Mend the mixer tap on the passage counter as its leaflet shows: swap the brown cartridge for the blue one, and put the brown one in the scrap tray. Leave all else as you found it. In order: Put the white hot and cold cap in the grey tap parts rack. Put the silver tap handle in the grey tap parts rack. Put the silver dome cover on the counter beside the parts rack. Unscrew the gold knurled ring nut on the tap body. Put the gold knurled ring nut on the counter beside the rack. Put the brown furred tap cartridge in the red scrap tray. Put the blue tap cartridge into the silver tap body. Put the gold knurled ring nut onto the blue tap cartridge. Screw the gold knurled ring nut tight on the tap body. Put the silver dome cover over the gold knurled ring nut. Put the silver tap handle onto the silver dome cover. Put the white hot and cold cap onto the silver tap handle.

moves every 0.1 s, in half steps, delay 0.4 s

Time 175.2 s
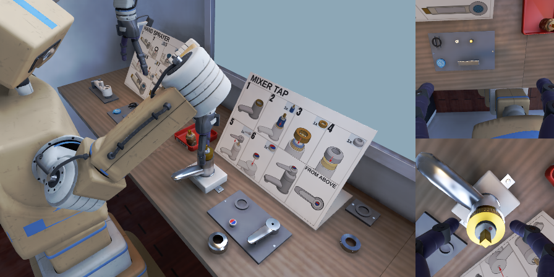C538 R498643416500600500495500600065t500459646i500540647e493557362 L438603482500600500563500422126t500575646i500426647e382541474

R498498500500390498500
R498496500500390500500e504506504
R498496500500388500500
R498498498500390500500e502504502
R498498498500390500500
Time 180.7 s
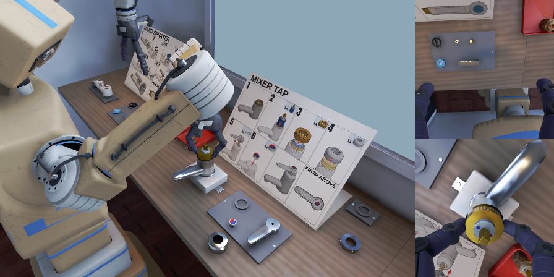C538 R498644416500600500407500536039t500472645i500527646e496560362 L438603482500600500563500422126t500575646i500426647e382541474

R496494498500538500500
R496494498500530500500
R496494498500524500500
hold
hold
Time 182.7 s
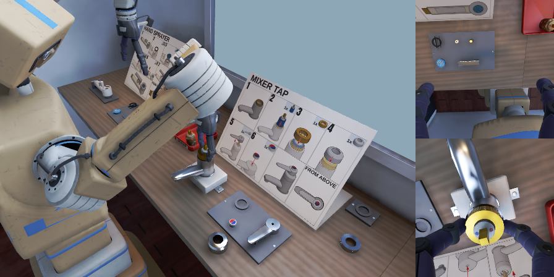C538 R498644416500600500467500594039t500472645i500527646e494559362 L438603482500600500563500422126t500575646i500426647e382541474

R496494498500532500500
R496494498498536500500
R496494498498534500500e496498506
R496494498500530500500
R496494498500522500500e492492502
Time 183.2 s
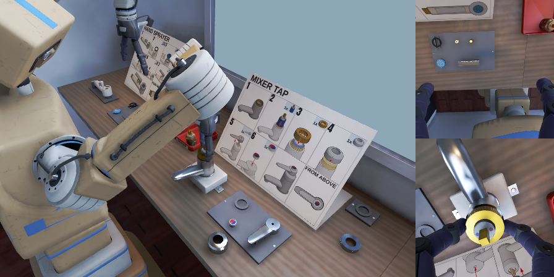C538 R498644416500600500484500599039t500472645i500527646e495560362 L438603482500600500563500422126t500575646i500426647e382541474

R496494498500514500500
hold
hold
R496494498500512500500
R496494498500522500500
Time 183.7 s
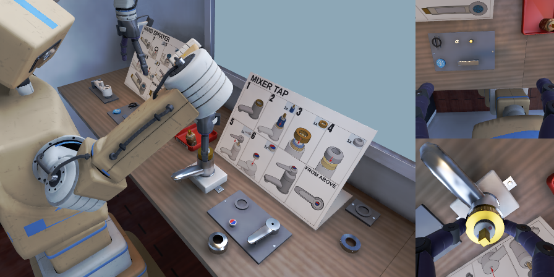C538 R498644416500600500505500600039t500472645i500528646e494559362 L438603482500600500563500422126t500575646i500426647e382541474

R496494498500528500500
R498494498500534500500
R502496496500536498500
R504496496500536498500
R506496496500530498500
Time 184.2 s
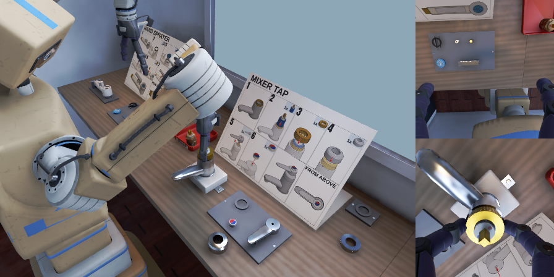C538 R498643416500600500516500599039t500472645i500528646e495559362 L438603482500600500563500422126t500575646i500426647e382541474

R506496494500524500500
R506496494500516500500
hold
hold
hold
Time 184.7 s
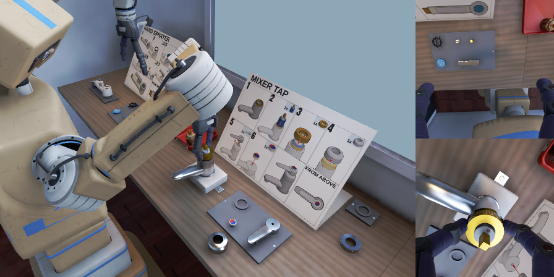C538 R497643416500600500540500592038t500473645i500528646e496561362 L437603483500600499563500422126t500575646i500426647e382541474

hold
R510496492500500498500t500518494i500472490
Rt500501500i500499500
Rt500498500i500502500
R510496494498500498500t500496500i500503500
Rt500490500i500509500
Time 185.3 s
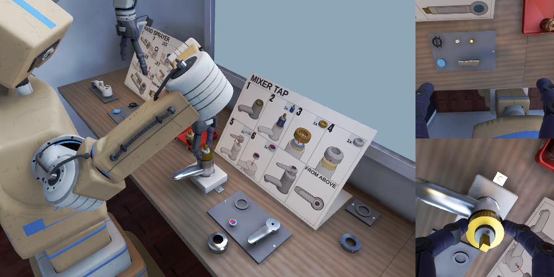C538 R497643416499600500543500590037t500474645i500527646e496561362 L437603483500600499563499422126t500575646i500426647e383541474

Rt500483500i500515499
Rt500488500i500512499
Rt500494500i500506499
R496494498i500501500
R496480498500498500500e490486500
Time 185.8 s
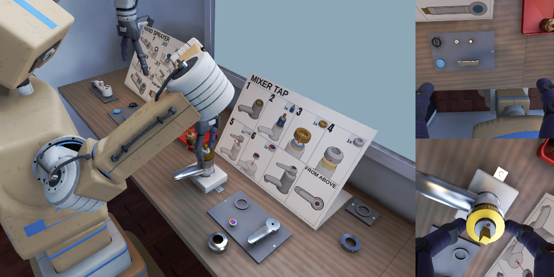C538 R499643415500600499542501591053t500465646i500535647e495560362 L438603482500600500563500422126t500575646i500426647e382541474

R496462498500496500500e478470497
R496444498500492500500e468460495
R498436494500488500500
R501448482500480500500
R505468470500472500500
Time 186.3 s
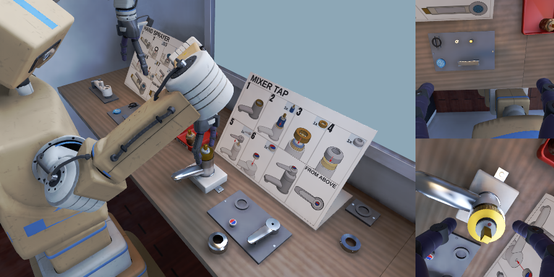C538 R498641415500600499541501591071t500456646i500543646e493557362 L438603482500600500563500422126t500575646i500426647e382541474

R506486458500468500500
R506496450500464500500
R506500446500462500500
R506500448498464500500
R506500448498464500500e499496460
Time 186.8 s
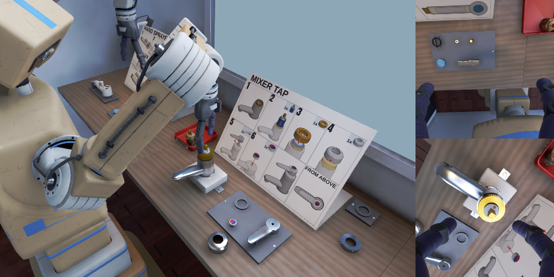C538 R499629411500600500524500597071t500456646i500543646e489551355 L438603482500600500563500422126t500575646i500426647e382541474

R506500448500462500500
R506504444500464498500
R508510440498468498500
R508516436498472500500
R508522434498474500500
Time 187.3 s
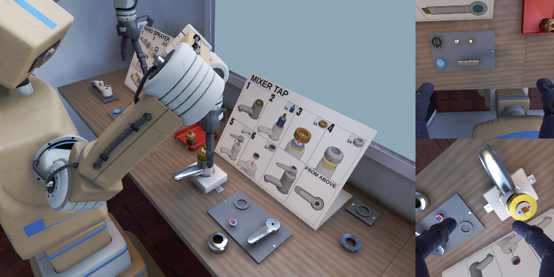C538 R501630397500600500490500600071t500456646i500543646e490550341 L438603482500600500563500422126t500575646i500426647e382541474

R508526432500474500500
R508526432500474500500
R506526432498474500500
R506526432498474498500
R506524432498476498500
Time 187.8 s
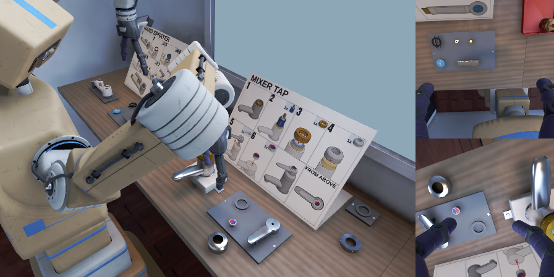C538 R504635380500600500463500593071t500456646i500543646e491556325 L438603482500600500563500422126t500575646i500426647e382541474

R504528436498476500500
R502540454498482500500
R503552472498490498500
R502548488
R498534496
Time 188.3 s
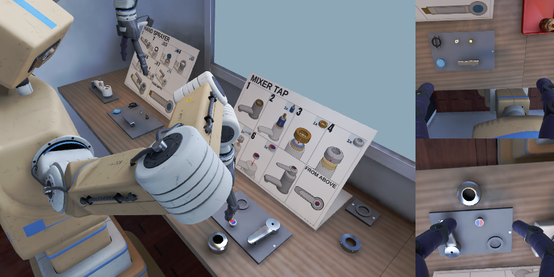C538 R506642362500600501442500581071t500456646i500543646e492568309 L438603482500600500563500422126t500575646i500426647e382541474

R496518498
hold
hold
hold
R498502500
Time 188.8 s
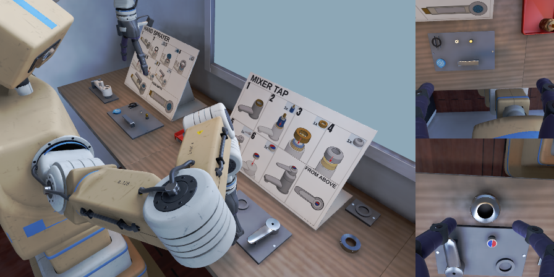C538 R507654356500600500436500577071t500456646i500543646e494575306 L438603482500600500563500422126t500575646i500426647e382541474

R498510500e508514502
R496518500
R496524500
R496526500
R498526500
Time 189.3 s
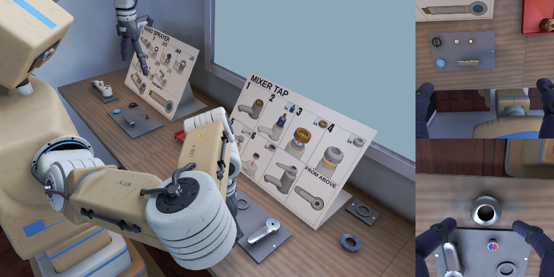C538 R507656356501600500436500577071t500456646i500543646e495576306 L438603482500600500563500422126t500575646i500426647e382541474

R496526500
R494526502e510522502
R496518502
R498510500
R498504500
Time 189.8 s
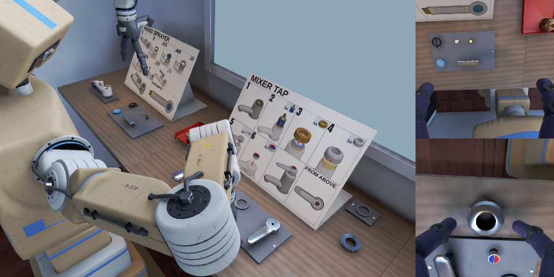C538 R507664356500600500436501577071t500456646i500543646e496580306 L438603482500600500563500422126t500575646i500426647e382541474

hold
hold
hold
R496496500t500505500i500495500
R496494500
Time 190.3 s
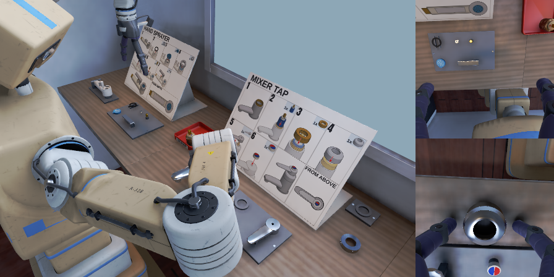C538 R507667356501600500437500577071t500456646i500543646e498583307 L438603482500600500563500422126t500575646i500426647e382541474

Rt500505500i500495500
Rt500505500i500495500
Rt500505500i500495500
Rt500505500i500495500
Rt500505500i500495500
Rt500504500i500495500
Rt500499500i500499500
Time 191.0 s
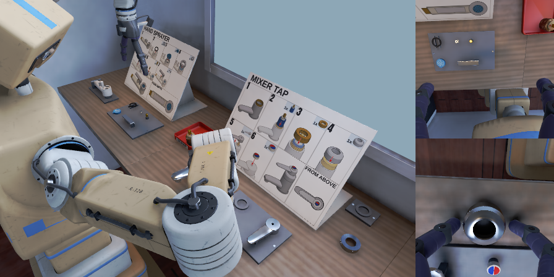C538 R507667356501600500437500577058t500463646i500537646e497583306 L438603482500600500563500422126t500575646i500426647e382541474

Rt500507499i500488498
Rt500516496i500476493
Rt500523493i500468489
hold
Rt500523493i500468489
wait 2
